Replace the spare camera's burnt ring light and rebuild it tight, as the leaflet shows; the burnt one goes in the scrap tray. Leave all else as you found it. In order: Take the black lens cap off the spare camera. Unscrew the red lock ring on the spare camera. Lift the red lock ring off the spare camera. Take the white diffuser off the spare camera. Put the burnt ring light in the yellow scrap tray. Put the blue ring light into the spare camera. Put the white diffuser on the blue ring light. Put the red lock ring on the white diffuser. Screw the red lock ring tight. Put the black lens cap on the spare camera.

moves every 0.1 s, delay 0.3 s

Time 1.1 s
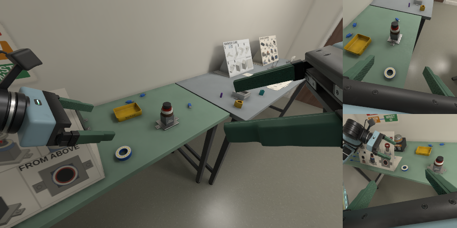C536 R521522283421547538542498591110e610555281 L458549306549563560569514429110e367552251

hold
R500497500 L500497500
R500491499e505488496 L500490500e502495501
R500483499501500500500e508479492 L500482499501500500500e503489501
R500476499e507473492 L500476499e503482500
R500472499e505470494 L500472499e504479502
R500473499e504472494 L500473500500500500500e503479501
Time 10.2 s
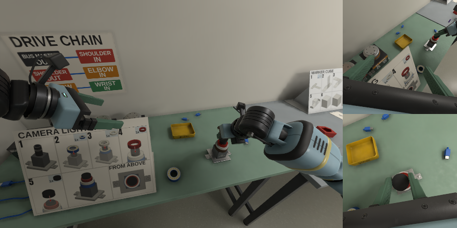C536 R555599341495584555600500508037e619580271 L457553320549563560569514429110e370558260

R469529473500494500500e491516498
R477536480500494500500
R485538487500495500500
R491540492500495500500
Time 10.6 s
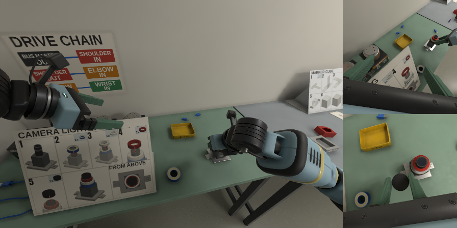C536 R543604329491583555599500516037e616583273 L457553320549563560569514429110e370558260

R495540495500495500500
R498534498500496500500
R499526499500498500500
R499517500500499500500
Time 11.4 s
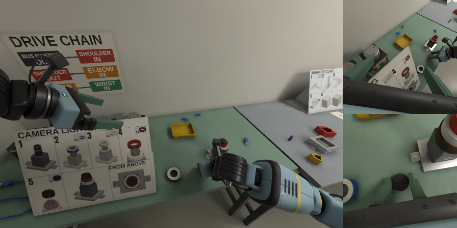C536 R536630324486583553597500526037e614594265 L457553320549563560569514429110e370558260

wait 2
R500491500499501500500
R500480500498502500500
R501467500495504500500
R504459501490508500500e492482523
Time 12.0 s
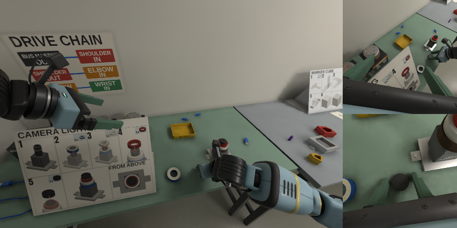C536 R536631324485583553596500526052e614595264 L457553320549563560569514429110e369558260

R508454504487510500500
R511454508486511500511e491471529
R517459514485512500500e498460527
R523465519485512499500e505452522
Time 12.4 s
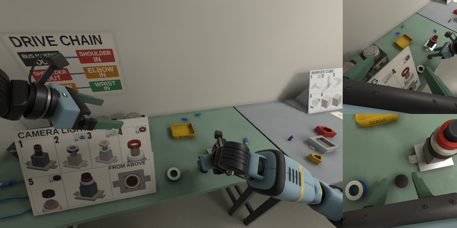C536 R537616324490588546598502518052e612588273 L457553320549563560569514429110e369558260

R530474525485511500500e508454515
R533485528485511500500e504467510
R530498526486511500500e500477507
R523511519487511500500e495488506
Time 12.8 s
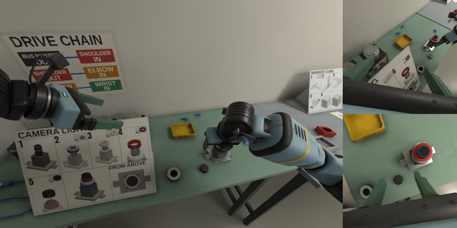C536 R544601330496596529600504503063e612574281 L457553320549563560569514429110e370558260

R515522511488510500500e493500505
R507526505491507499500
R502523502496503499500
R501517500499501500500
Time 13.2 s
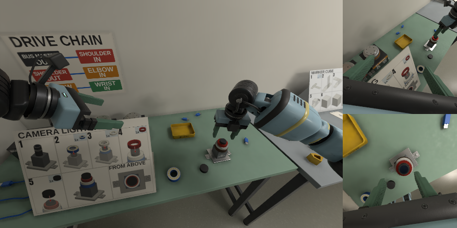C536 R557601341499600506599502484063e611564285 L457553320549563560569514429110e369558260

R501510499
hold
hold
R499500500500500500469
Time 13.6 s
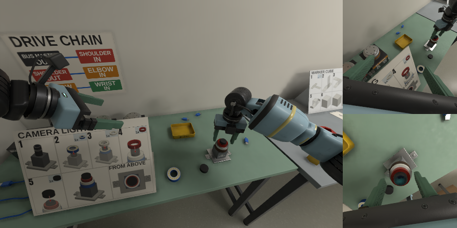C536 R558610341499600500598500479063e610567285 L457553320549563560569514429110e370558260

hold
R500500500
hold
hold
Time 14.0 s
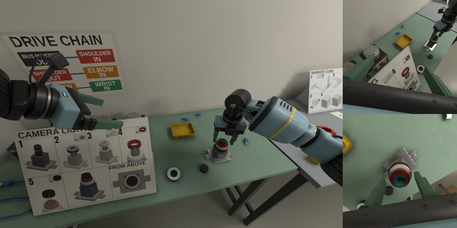C536 R558610341499600500598501479052e610567285 L457553320549563560569514429110e369558260

hold
R499500501500479500500
R499500501500457500500
R499500501500448500500
R499500501500447501500
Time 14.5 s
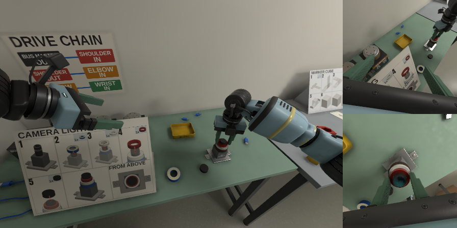C536 R558610341500600500598500482043e610567285 L457553320549563560569514429110e369558260

R499500501500447501500
R499500501500447501500
R499500501500447501500
R499500501499447501500
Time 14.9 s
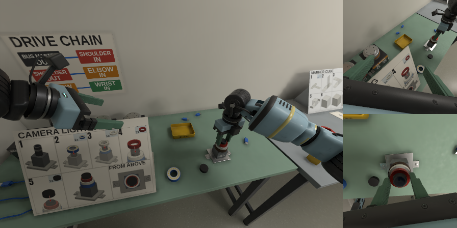C536 R558610341500600500589500546043e610565285 L457553320549563560569514429110e369558260

R499500500499448501500
R499500500499448501500
R499500500499447501500
R499500501499447500500
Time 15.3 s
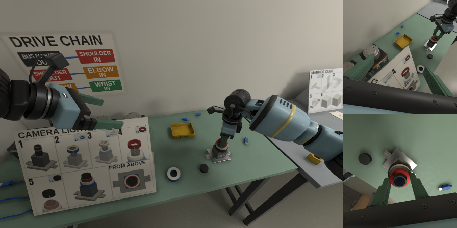C536 R558610341501600500523500597043e611563285 L457553320549563560569514429110e369558260

R499499501499448500500
R499499501499448500500
R499499500499448500500
R499499500500448500500
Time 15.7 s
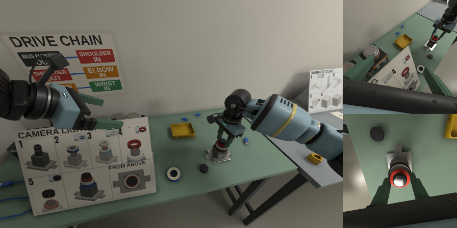C536 R558610341500600500448500585043e611562285 L457553320549563560569514429110e369558260

R499499501500447500500
R499499501500447500500
R499499501500447500500
R499499501500451500510
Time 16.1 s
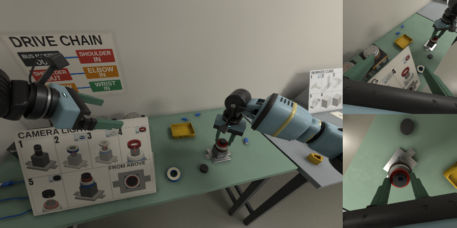C536 R558610341500600500403500526043e612560285 L457553320549563560569514429110e369558260

R499499501500469500500
R500500500
R501500500500498500500
R501500500
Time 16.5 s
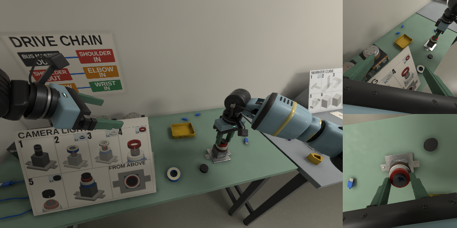C536 R558610341500600500411500455053e611559286 L457553320549563560569514429110e369558260

R500500500
hold
hold
R500500500500523500500
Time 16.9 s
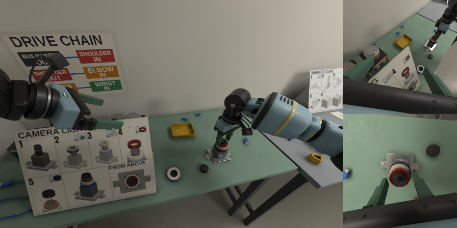C536 R558610341500600500413500451053e612559286 L457553320549563560569514429110e369558260

R500500500500545500500
R500500500500553500500
R500500500500554500500e500500500
R500500500500554499500
R500500500500555499500
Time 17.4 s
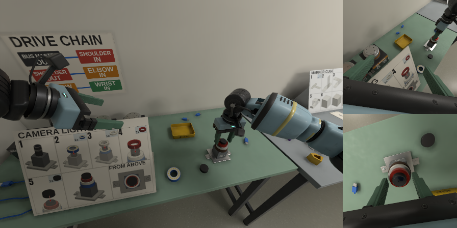C536 R558610341500600500400500501053e611560286 L457553320549563560569514429110e369558260

R500501499501554500500
R500500500501554500500
R500499500500554500500
R500500500500554500500
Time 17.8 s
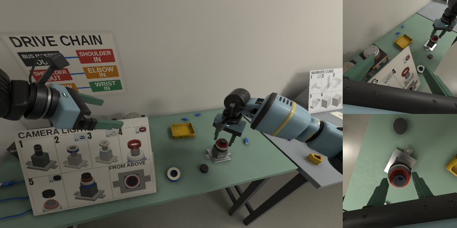C536 R558610341500600500431500572053e611561286 L457553320549563560569514429110e370558260

R500501500500554500500
R500500500500554500500
R500500500500554499500
R500500500500554499500
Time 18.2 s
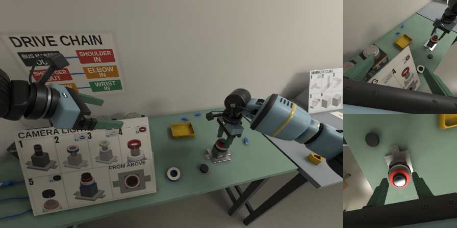C536 R558610341500600500504500600053e611563285 L457553320549563560569514429110e370558260

R500501500500554500500
R500500500501554500500
R500500500501554499500
R500500500500553499500
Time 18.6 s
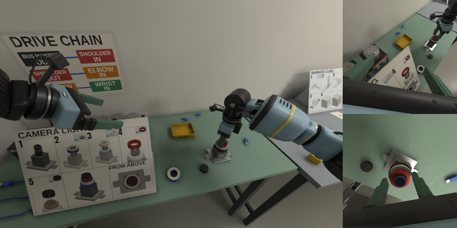C536 R558610341500600499574501567053e610565285 L457553320549563560569514429110e370558260

R500500500500554500500
R500500500500554500500
R500500500500554500500
R500500500500554500500
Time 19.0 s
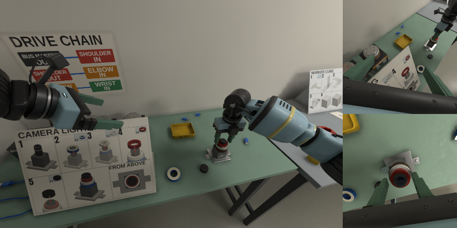C536 R558610341500600500600500493053e610567285 L457553320549563560569514429110e370558260

R500500500500554499500
R500500500500554499500e499503500
R499500500500554500500e501497500
R500500500501554500500e502494500
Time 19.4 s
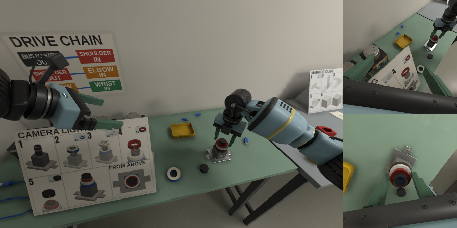C536 R558610341500600500565500424053e609570285 L457553320549563560569514429110e369558260

R500500500500554499500
R500501499500551500500
R500500500500532500500
R501500500500512500500
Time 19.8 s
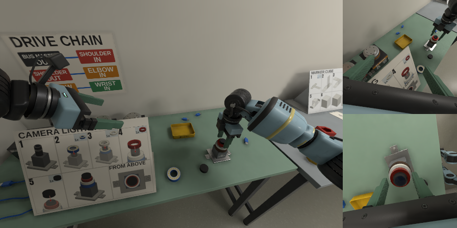C536 R558610342500600500491500400053e609569285 L457553320549563560569514429110e369558260

hold
R500500500500500500479
hold
hold
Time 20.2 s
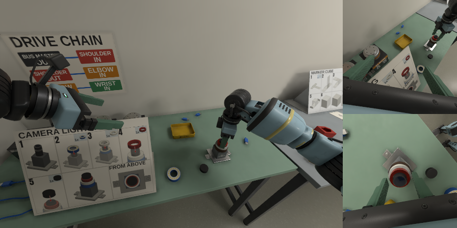C536 R558610341500600500463500407053e609570285 L457553320549563560569514429110e369558260

hold
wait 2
R500500500500477500500
R500500500500455500500
R500500500500446500500
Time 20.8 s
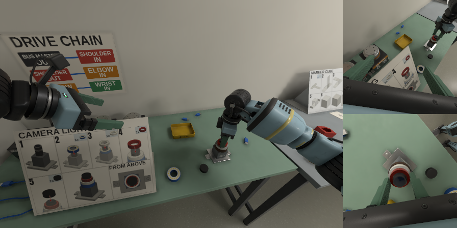C536 R558610341500600500462500407043e609570285 L457553320549563560569514429110e369558260

R500500500500447500500
R500500501499446500500
R500500501499446500500
R500500501499447500500
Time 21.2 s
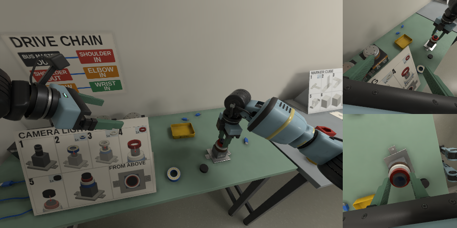C536 R558610341500600500523500403043e610568285 L457553320549563560569514429110e369558260

R500500501499446500500
R500499501500446500500
R499499501500446500500
R499499501500445500500
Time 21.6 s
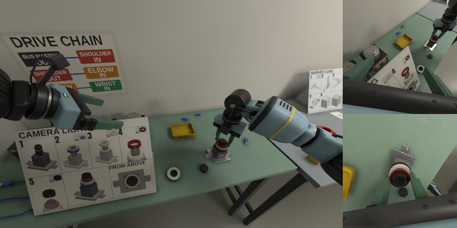C536 R558610342500600500580500440043e610566285 L457553320549563560569514429110e369558260

R499499501500446500500
R499499501500446500500
R499499501500446500500
R499499501500446501500
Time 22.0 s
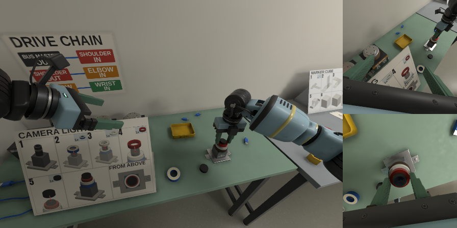C536 R558610341500600500597500526043e611564285 L457553320549563560569514429110e369558260

R499499501500446501500
R499499501500446501500
R499499501499446501500
R499499501499445501500
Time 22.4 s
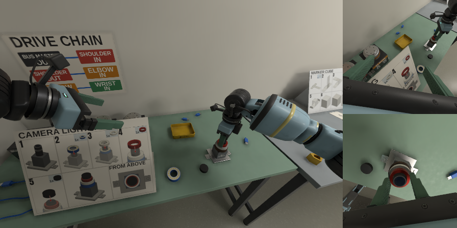C536 R558610341500600500549500587043e611562286 L457553320549563560569514429110e369558260

R499499500499446501500
R499499501499446500500
R499499501499446500500
R499499500499446500500
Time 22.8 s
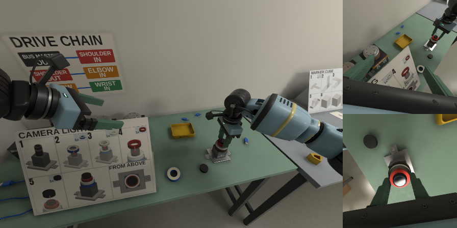C536 R558610341500600500471500596043e611561286 L457553320549563560569514429110e369558260

R499499500499446500500
R499499500499446500500e500493502
R499499500499446500500
R499499500500446500500
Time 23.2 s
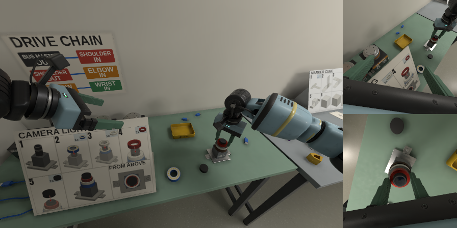C536 R558610341500600500412500547043e612560285 L457553320549563560569514429110e369558260

R499499500500450500510
R499499500500468500500
R500500500500488499500
hold
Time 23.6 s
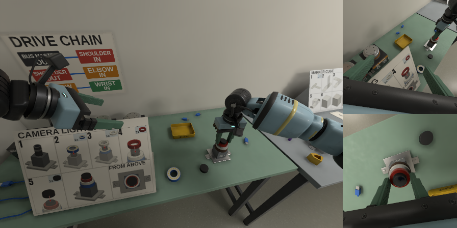C536 R558610341500600500405500470045e612558286 L457553320549563560569514429110e369558260

hold
hold
R500499500500522500500
R500500500500544500500
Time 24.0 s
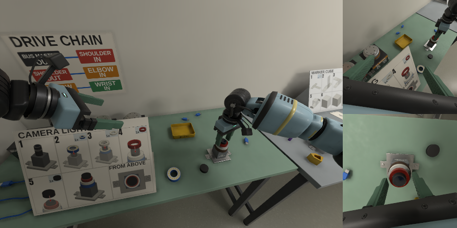C536 R558610341501600500412501452053e612557286 L457553320549563560569514429110e369558260

R500500500500554500500
R500500500501554500500
R500500500501554500500
R500501500500554500500
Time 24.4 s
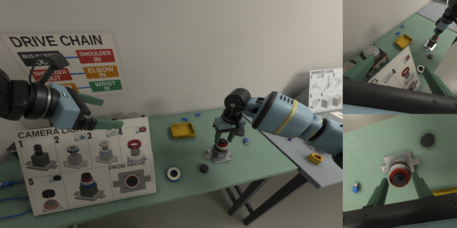C536 R558610341500600500400500501053e612558286 L457553320549563560569514429110e370558260

R500500500500554500500
R500500500500554500500
R500500500500554500500e500500500
R500500500500554500500
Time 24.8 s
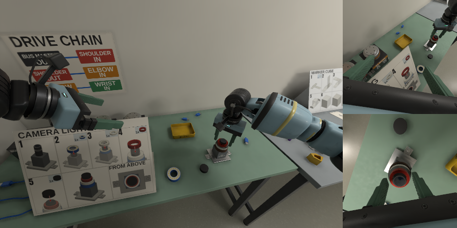C536 R558610341500600500431500572053e611560286 L457553320549563560569514429110e369558260

R500500500500554500500
R500501500500554499500
R500500500500554499500
R500499500501554500500
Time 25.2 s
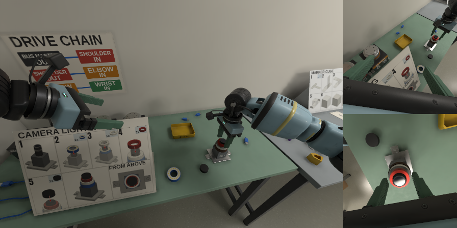C536 R558610341500600499504501600053e611561286 L457553320549563560569514429110e369558260

R500500500501554500500
R500500500500554500500
R500501500500554500500
R500500500500553499500
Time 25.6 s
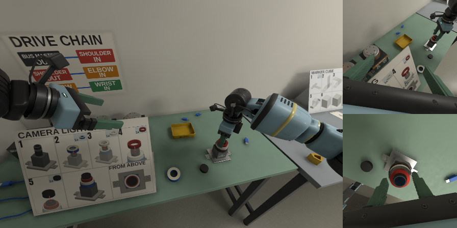C536 R558609341500600500574500567053e611562285 L457553320549563560569514429110e369558260

R499500500500553499500
R500500500500554500500
R500500500500554500500
R500500500500554500500
